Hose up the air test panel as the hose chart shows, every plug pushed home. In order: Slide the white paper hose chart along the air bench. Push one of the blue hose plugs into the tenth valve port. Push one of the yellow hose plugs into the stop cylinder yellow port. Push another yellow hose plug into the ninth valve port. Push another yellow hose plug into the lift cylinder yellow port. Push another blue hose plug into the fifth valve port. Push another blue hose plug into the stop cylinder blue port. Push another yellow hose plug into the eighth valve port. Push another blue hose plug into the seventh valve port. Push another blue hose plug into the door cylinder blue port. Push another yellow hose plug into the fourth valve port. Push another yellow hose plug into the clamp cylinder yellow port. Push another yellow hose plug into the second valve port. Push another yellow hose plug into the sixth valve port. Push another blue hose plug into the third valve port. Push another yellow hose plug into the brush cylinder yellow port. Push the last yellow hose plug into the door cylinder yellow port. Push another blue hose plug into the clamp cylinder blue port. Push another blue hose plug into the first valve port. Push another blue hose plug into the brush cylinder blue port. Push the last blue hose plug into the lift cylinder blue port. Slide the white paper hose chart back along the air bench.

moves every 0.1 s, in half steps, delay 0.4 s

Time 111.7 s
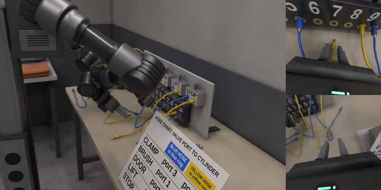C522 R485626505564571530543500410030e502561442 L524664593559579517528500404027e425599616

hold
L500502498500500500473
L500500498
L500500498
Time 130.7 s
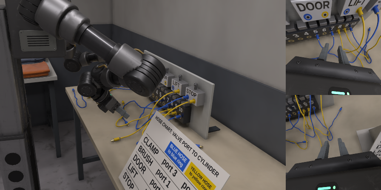C522 R485625505564571530543500410030e502561442 L506626599567574494491500400030e402601628

L429524447500570502500e500466549
L434544450500568502500e504478532
L446568464500560502500e505496505
L462586479500550502500
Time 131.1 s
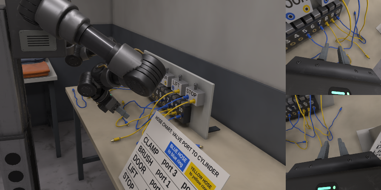C522 R485625505564571530543500410030e502561442 L494626595558575469452500412030e401596639

L479588489500534502500
L489580497500522502500
L494564499500514500500
L498544499500508500500
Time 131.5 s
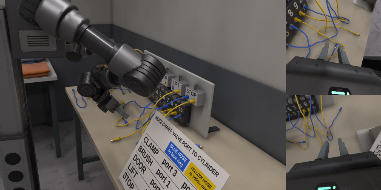C522 R485625505564571530543500410030e502561442 L480635585536576446416501446030e400592645

L500526500
hold
L500500500
hold
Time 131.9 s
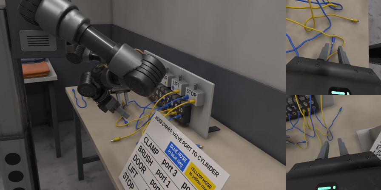C522 R485626505564571530543500410030e502561442 L477652584524576440407500463030e403594641

L500502498
L509520471500498500500
L522544439500496500500
L522548437500496500500
L515536459
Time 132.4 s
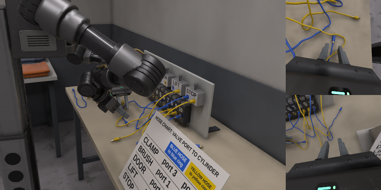C522 R485625505564571530543500410030e502561442 L477656584523577440406500465030e404594641

L506530482
L500528498
L499524504
L498516500
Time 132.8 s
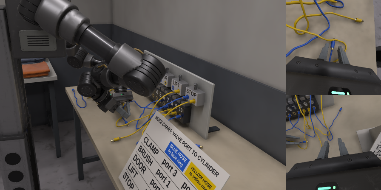C522 R485625505564571530543500410030e502561442 L481663574524576440407500463030e407598633

L500508498
hold
hold
L500500500500500500470
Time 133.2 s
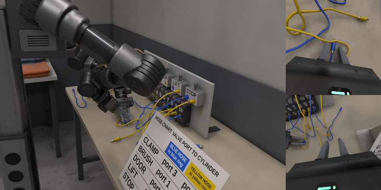C522 R485625505564571530543500410030e502561442 L481669572524576440407500462030e408600629

hold
hold
hold
hold
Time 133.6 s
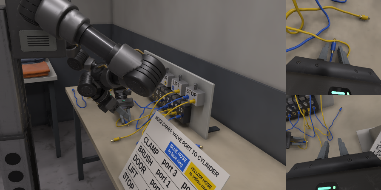C522 R485626505564571530543500410030e502561442 L481670572524577440407500462030e408600629

hold
hold
hold
L495476514500496500500
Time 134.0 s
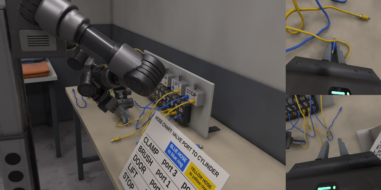C522 R485625505564571530543500410030e502561442 L481670572524576440407500462014e408600629

L492450525500490500500
L499428531500474500500
L514420532500456500500
L534432539500444500500
L554448551500438500500
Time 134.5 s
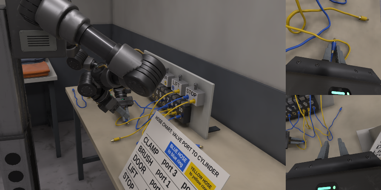C522 R485626505564571530543500410030e502561442 L481667574525577441408500460014e407599630

L561456565500436500500
L560454576500436498500
L553440580500436498500e499506486
L546424577502438500500e514504488
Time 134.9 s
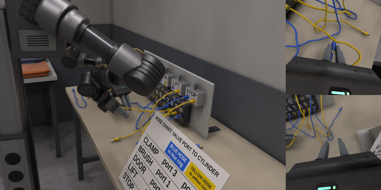C522 R485625505564571530543500410030e502561442 L485652582544577453427500432014e397599634

L534418570502444500500e528500495
L525420560502450500500e537496499
L522430546500458500500
L522440538500464502500
